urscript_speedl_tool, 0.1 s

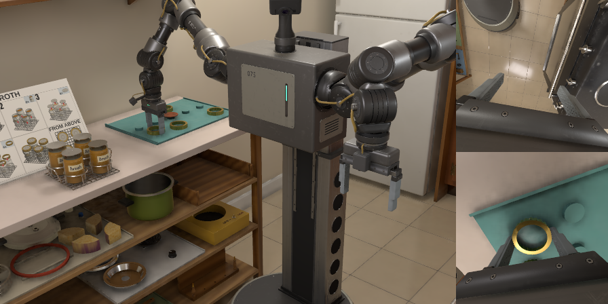R -320 775 2079, 0 100 0, -67 0 74, 71. L 288 573 1069, 0 100 0, 70 0 -71, 110. Base. Camera 801, -1 39 92, 100 4 0

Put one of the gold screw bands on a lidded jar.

speedl(in_tool([0.001, 0.000, -0.092, 0.00, 0.00, 0.00]), a=5) # right
rq_move(118) # right
speedl(in_tool([0.000, 0.000, 0.000, 0.00, 0.00, 0.00]), a=5) # left
rq_move(0) # left
set_base([0.000, 0.000, 0.00])
